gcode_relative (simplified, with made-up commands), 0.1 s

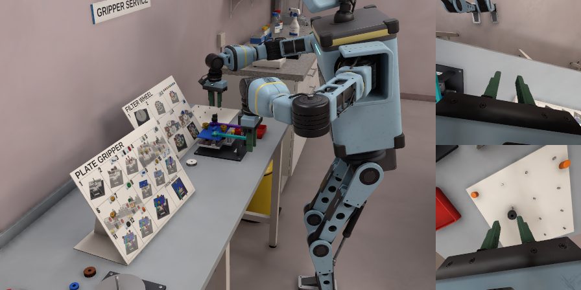R 539 -341 88, 0 0 -100, 90 -44 0, 36. L 352 272 173, 0 0 -100, 25 97 0, 33. Base. Camera 336 1596 828, 9 -89 -44, -100 -9 -1

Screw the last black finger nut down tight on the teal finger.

T1 G91 G1 X0.1 Y-2.0 Z-6.1
